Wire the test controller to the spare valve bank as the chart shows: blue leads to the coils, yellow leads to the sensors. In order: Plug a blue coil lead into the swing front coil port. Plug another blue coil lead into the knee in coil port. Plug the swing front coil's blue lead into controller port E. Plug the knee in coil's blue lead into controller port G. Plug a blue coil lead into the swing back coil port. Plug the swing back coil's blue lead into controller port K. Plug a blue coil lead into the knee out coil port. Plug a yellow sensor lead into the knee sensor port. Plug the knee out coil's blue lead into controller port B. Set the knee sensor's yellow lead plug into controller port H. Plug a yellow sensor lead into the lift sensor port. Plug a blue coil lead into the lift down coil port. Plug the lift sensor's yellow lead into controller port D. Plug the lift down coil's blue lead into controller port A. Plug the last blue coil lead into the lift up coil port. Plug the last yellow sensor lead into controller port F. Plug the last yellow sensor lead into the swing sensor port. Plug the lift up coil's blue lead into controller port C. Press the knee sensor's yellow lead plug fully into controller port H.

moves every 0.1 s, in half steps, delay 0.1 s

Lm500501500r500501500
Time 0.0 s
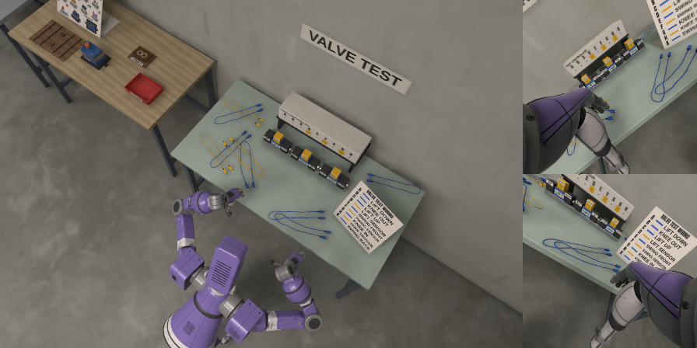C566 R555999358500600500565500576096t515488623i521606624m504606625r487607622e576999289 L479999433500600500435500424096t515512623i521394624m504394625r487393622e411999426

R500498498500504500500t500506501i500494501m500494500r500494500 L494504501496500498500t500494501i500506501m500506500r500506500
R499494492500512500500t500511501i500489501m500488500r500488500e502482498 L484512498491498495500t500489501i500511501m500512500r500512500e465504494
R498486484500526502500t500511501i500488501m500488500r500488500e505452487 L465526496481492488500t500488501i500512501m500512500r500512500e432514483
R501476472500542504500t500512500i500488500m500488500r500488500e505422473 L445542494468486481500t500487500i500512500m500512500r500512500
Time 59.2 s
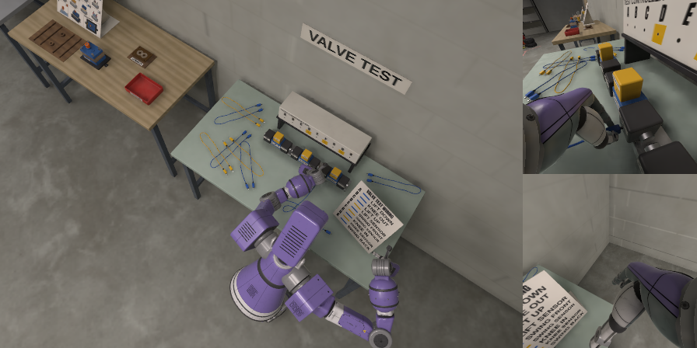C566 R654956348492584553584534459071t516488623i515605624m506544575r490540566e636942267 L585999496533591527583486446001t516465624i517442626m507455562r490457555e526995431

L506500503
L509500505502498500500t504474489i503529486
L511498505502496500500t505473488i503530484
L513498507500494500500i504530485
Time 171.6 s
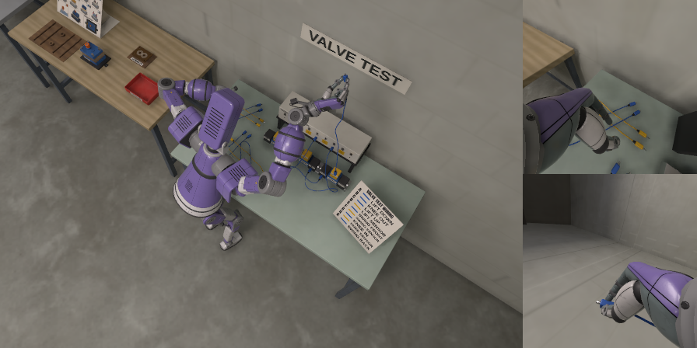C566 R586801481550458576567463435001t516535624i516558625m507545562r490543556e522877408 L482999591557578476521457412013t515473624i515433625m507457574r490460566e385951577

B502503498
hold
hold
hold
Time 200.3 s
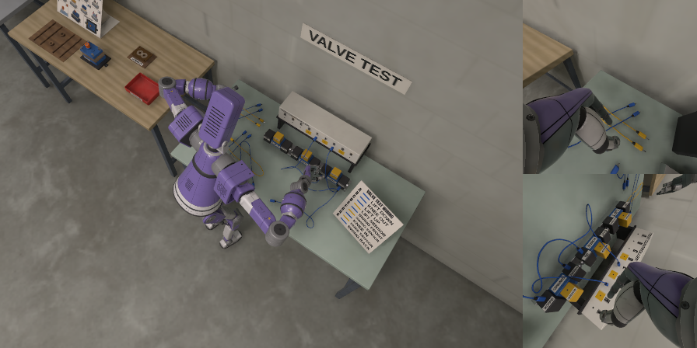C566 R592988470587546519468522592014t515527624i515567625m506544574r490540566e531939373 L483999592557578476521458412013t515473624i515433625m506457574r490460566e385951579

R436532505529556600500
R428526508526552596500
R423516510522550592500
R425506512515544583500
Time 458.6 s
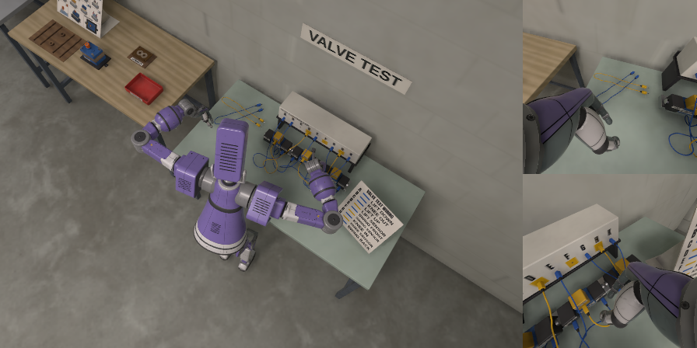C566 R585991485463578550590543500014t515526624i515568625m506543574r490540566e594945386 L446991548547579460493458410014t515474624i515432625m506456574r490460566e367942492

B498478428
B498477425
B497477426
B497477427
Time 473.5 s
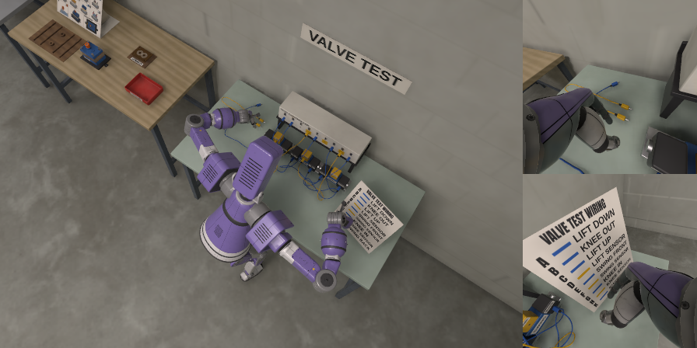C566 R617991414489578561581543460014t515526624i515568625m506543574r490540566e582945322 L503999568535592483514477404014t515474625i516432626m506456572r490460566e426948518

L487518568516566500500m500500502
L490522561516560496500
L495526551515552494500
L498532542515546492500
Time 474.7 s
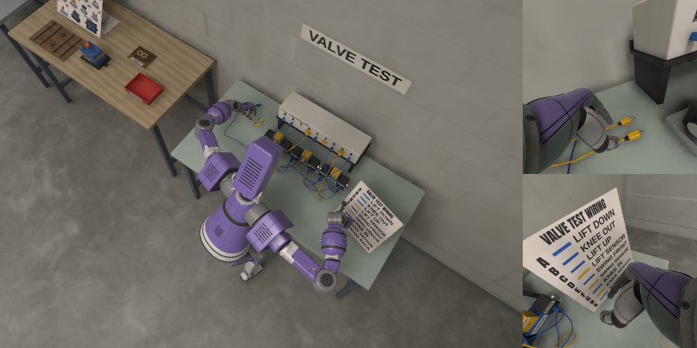C566 R617991414489578561581543460014t515526624i515568625m506543574r490540566e582945322 L501999589529594480443500418014t515473625i516432626m506456574r490460566e437962521

hold
L506506495500502500500
L513512491
L524520483
L530526481500502500500
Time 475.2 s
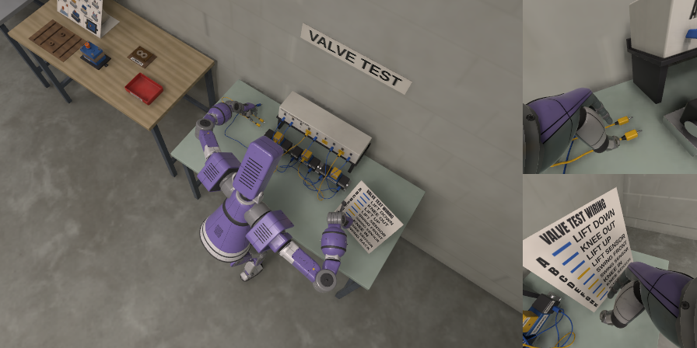C566 R617991414489578561581543460014t515526624i515568625m506543574r490540566e582945322 L503999587528594480443500418014t515473625i516432626m506456574r490460566e437962521

L530532481
L527536485
L519536488
L511534491500502500500
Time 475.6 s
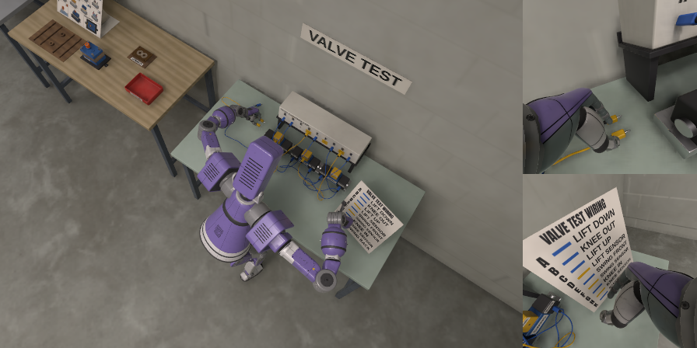C566 R617991414489578561581543460014t515526624i515568625m506543574r490540566e582945322 L509999584528594480442500419014t515473625i516432626m506456574r490460566e440966521

L506524495
L502516498
L500508498
hold
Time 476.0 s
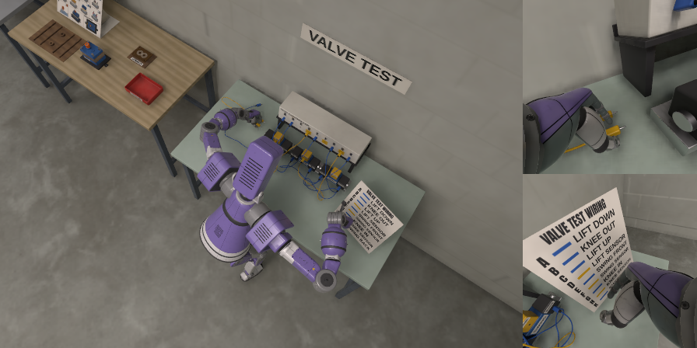C566 R617991414489578561581543460014t515526624i515568625m506543574r490540566e582945322 L510999583528594480441500419014t515473625i516432626m506456574r490460566e443969520

Lt500499500i500503500
Lt500495499i500505499
Lt500490497i501510497m500500497r500500498
Lt501482495i502516495r500500497
Lt502480493i503518493m500500497r500500497
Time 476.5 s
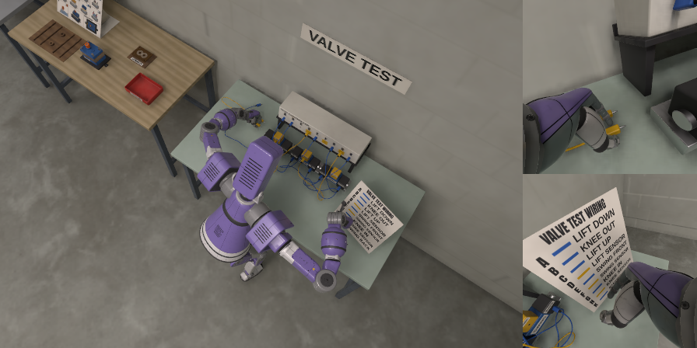C566 R617991414489578561581543460014t515526624i515568625m506543574r490540566e582945322 L510999582528594479441500419008t516469624i516437625m506456573r490460565e443970520

Lt501487496i502512496m500500497r500500497
Lt501485495i502514495m500500497r500500497
L500498502m500500497
L500496502t501484494i502516494m500500497r500499497
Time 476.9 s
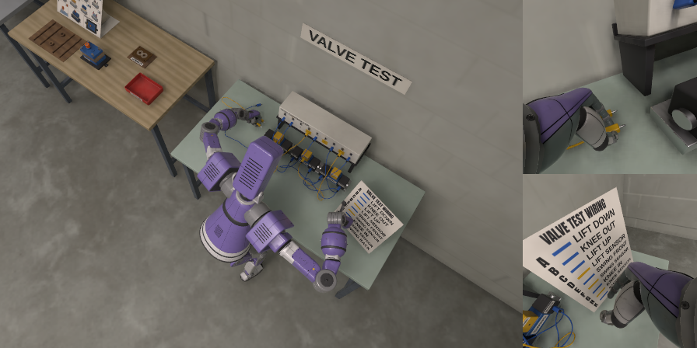C566 R617991414489578561581543460014t515526624i515568625m506543574r490540566e582945322 L510999582528594480441500419001t516464623i517441624m506456569r490460561e443970520

L500488500t501487496i502513496m500500497
L498480500t500494498i500506498m500500497r500499497
L496468500t500495499i500505499m500500497
L496462502r500499498
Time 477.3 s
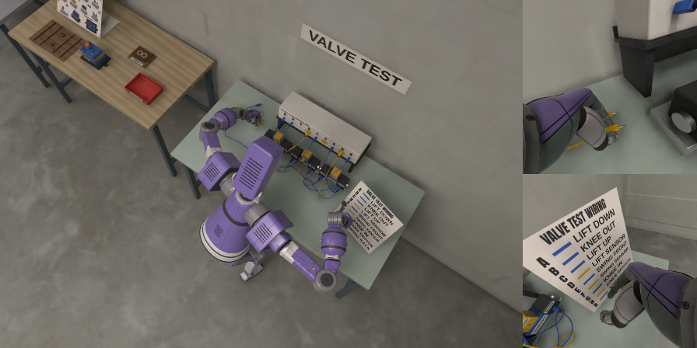C566 R617991414489578561581543460014t515526624i515568625m506543574r490540566e582945322 L510999583528594480441500419001t516465623i516441624m507456565r490459558e442968520

L496456504t501493498i501507498m500499498
L496458504
L494464503
L496472500
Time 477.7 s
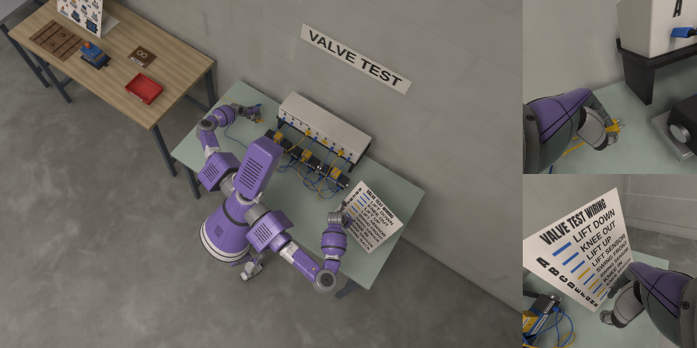C566 R617991414489578561581543460014t515526624i515568625m506543574r490540566e582945322 L509999583528594480441500419002t515465623i516440624m507455563r490458556e438963521

L498484500
hold
hold
L496492504494494501500
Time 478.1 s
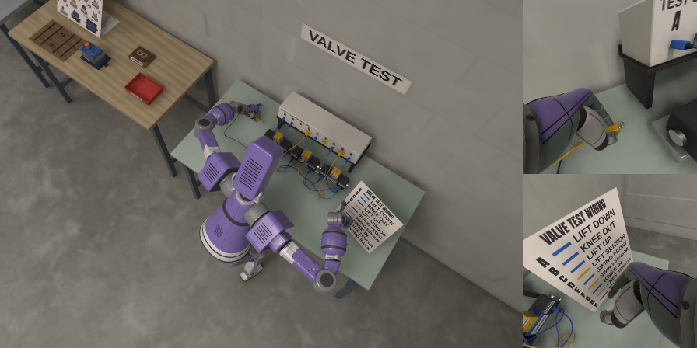C566 R617991414489578561581543460014t515526624i515568625m506543574r490540566e582945322 L508999583528594480441500419002t515465623i516440624m507455563r490458556e436961521

L493480507488488499500t501492498i501509497r500499499
L485464512479478496500
L482452516471468491500
L474436521465460488500
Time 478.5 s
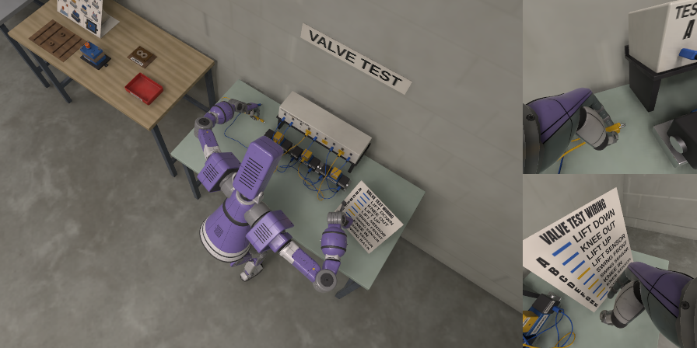C566 R617991414489578561581543460014t515526624i515568625m506543574r490540566e582945322 L507999584531592475448494415002t515465623i516441624m507455563r490457556e436959521

L472430521462458486500
L470428519462456484500
L469430513464454480500
L467432512467454477500
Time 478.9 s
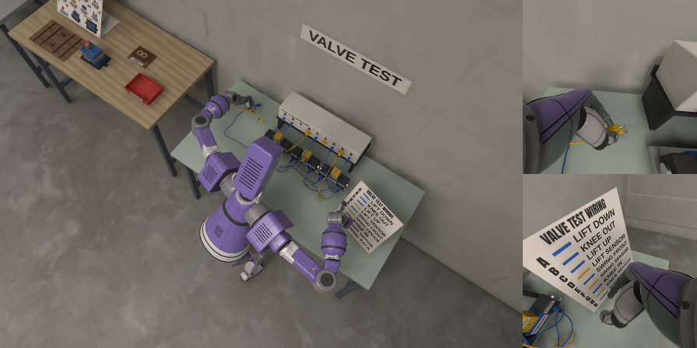C566 R617991414489578561581543460014t515526624i515568625m506543574r490540566e582945322 L502999588550579464474474407002t515465623i516441624m507455563r490457555e433953521

L467430510469456475500
L469424509471456473500
L471422509475456472500
L475416507479458470500
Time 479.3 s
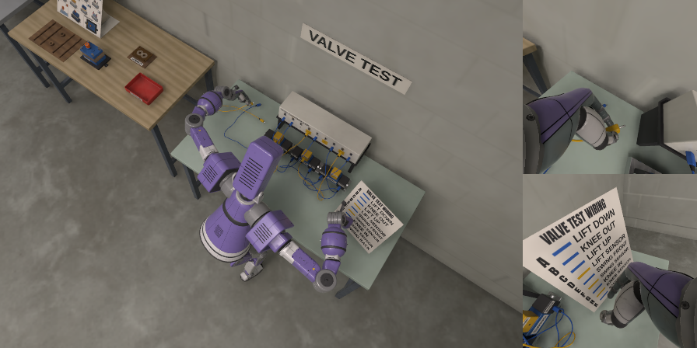C566 R617991414489578561581543460014t515526624i515568625m506543574r490540566e582945322 L496999591574560469498455411002t515465623i516441624m507455563r490457555e425946518

L476410503481460470500
L477404496485464469500e454454465
L477400492488468467500
L476398486492472467500
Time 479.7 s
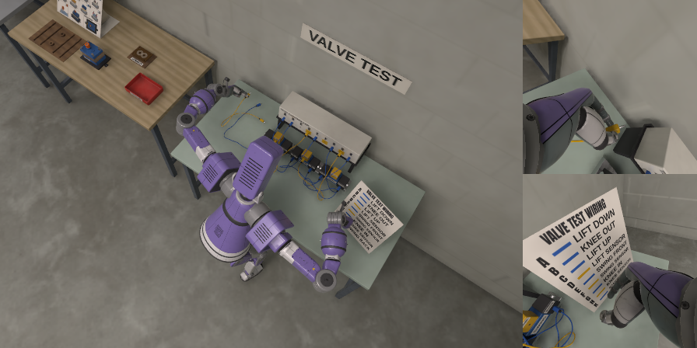C566 R617991414489578561581543460014t515526624i515568625m506543574r490540566e582945322 L492980592591539486513442419002t515465623i516441624m507455563r490457555e416936512

L476398484497478468500
L478394484501484470500
L478388486505490471500
L480388486507496473500
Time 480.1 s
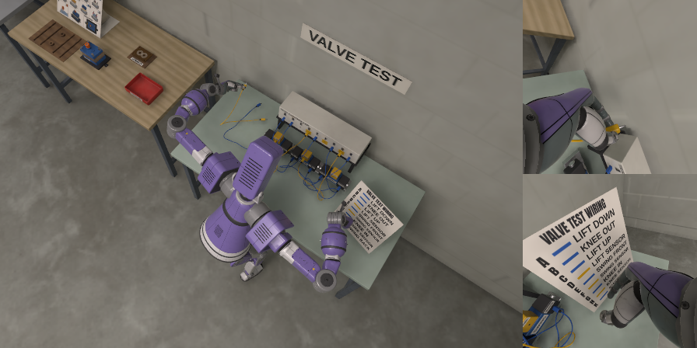C566 R617991414489578561581543460014t515526624i515568625m506543574r490540566e582945322 L487957590599516502512437423002t515465623i516441624m507455563r490457555e407927503

L482388484511498475500
L480392482514500476500e477514474
L476394480516502478500e480522478
L473396473518504482500e480524478
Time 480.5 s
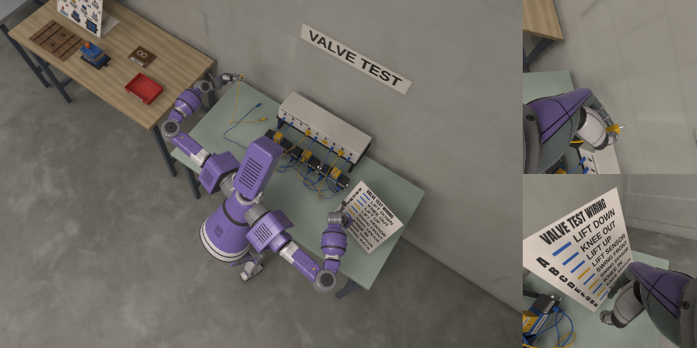C566 R617991414489578561581543460014t515526624i515568625m506543574r490540566e582945322 L483933586600498505503442419002t515465623i516441624m507455563r490457555e402926496

L474398465519504486500t501490497i502510497e481516476
L473400453521502488500t501492498i501509498e479506468
L474404444523500490500
L473408436525500493500i501509497
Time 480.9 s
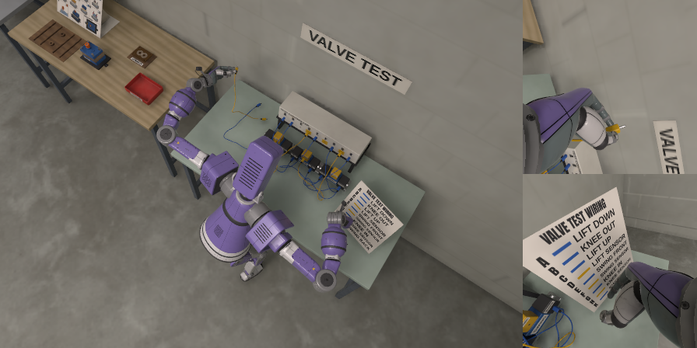C566 R617991415489578561581543460014t515526624i515568625m506543574r490540566e582945322 L477911579599486502496453412002t515465623i516441625m507455563r490457555e398929490

L473412430526498497500t501490497i502510496
L473418432526496499500
L477422436524496501500
L482432442522496502500
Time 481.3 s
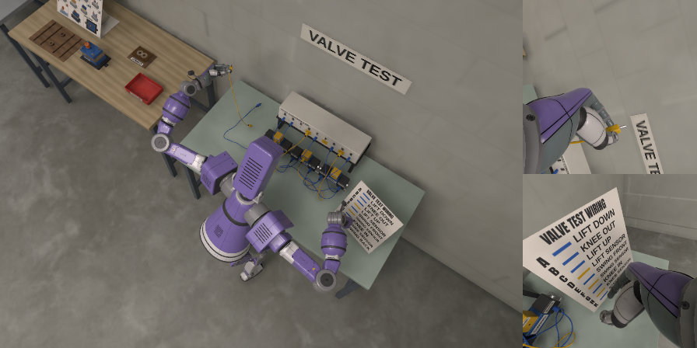C566 R617991414489578561581543460014t515526624i515568625m506543574r490540566e582945322 L472892565599483502497471404002t515465624i516441624m507455563r490457555e393928480

L485446449518496502500
L486456461514496503500
L489464471512498501500
L492476483508500501500
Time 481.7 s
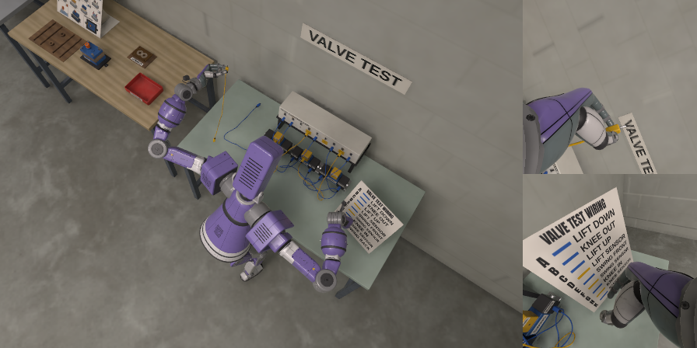C566 R617991414489578561581543460014t515526624i515568625m506543574r490540566e582945322 L468880554599485503501484401002t515465624i516441624m507455563r490457555e391926473

L495486490504500500500
L498494496502500500500
hold
hold
